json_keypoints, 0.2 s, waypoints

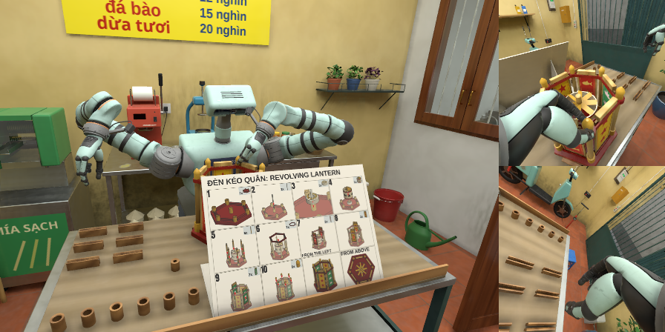R 356 -458 203, -1 0 -100, 81 -58 -1, 20, tips 12 17 104, 13 62 105, 6 36 62. L 344 -29 212, -34 -49 -80, -90 42 13, 4, tips 11 -28 104, 13 -51 105, 6 -38 53. Base. Camera 1194 -363 510, -87 38 -33, 39 92 3
{"right": {"points": [356.3, -457.8, 323.1, 339.4, -446.1, 203.2, 371.8, -469.2, 202.9], "thumb": [12.1, 16.8, 104.0], "index": [12.6, 61.8, 105.0], "middle": [5.6, 36.5, 62.1]}, "left": {"points": [385.0, 30.2, 308.1, 333.1, -23.7, 213.5, 354.8, -33.8, 210.3], "thumb": [11.2, -27.8, 104.1], "index": [13.0, -51.3, 104.6], "middle": [5.8, -37.8, 52.8]}, "base": [0.0, 0.0, 0.000]}

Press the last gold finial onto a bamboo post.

{"right": {"points": [356.0, -457.7, 323.0, 339.0, -446.0, 203.1, 371.6, -469.3, 202.9], "thumb": [12.2, 17.3, 104.1], "index": [12.6, 61.4, 105.0], "middle": [5.6, 36.6, 61.9]}, "left": {"points": [385.3, 31.0, 310.5, 335.1, -24.0, 215.8, 353.1, -32.3, 213.2], "thumb": [12.8, -38.6, 100.5], "index": [14.5, -41.7, 101.4]}, "base": [0.2, 0.2, 0.000]}
